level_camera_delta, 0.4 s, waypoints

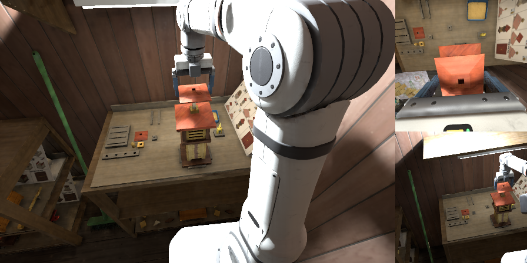R -13 338 517, 0 100 0, 99 0 15, 105. Head -6 46. Camera 722, 0 72 69, 100 0 0

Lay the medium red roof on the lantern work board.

R482489497500500500495 E500500
